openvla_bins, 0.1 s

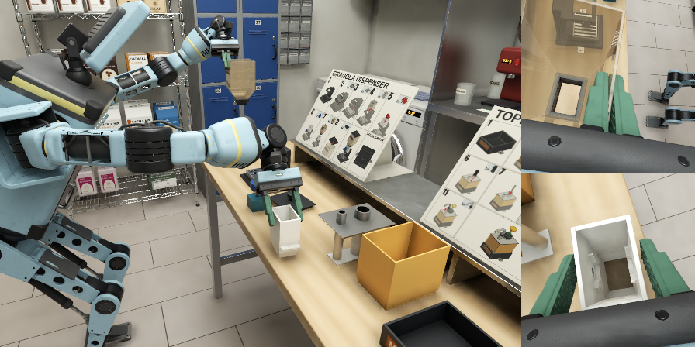R 61 111 838, 19 94 -27, -96 12 -25, 61. L -131 -425 1364, 17 91 -39, -97 9 -21, 3. Base. Camera 542, 0 -91 -41

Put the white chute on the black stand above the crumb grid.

128 128 128 128 128 128 97 128 128 128 128 128 128 0 128 128 128
